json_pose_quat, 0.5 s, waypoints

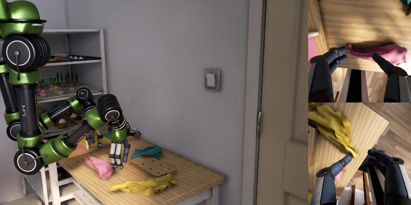R 339 -366 924, 0 0 -100, -84 -54 0, 38, tips 0 -28 145, 12 27 146, -12 27 147. L 417 20 876, -1 0 -100, 4 -100 0, 60, tips 0 39 146, 12 -38 147, -12 -38 147. Base. Camera -204 -1303 1383, 59 78 -21, 80 -60 -3
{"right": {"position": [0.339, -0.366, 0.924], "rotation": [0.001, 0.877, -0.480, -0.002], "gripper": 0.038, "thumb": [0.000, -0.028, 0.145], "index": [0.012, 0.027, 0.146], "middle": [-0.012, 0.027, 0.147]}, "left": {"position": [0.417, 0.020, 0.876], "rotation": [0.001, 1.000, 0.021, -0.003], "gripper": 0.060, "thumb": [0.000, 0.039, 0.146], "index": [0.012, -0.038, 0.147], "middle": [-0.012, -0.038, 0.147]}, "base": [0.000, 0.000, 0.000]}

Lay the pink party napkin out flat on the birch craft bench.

{"right": {"middle": [-0.012, 0.026, 0.147]}, "left": {"position": [0.408, 0.057, 0.812], "rotation": [-0.001, 0.999, 0.039, -0.001], "gripper": 0.034, "thumb": [0.000, 0.022, 0.143], "index": [0.012, -0.024, 0.145], "middle": [-0.012, -0.023, 0.145]}}
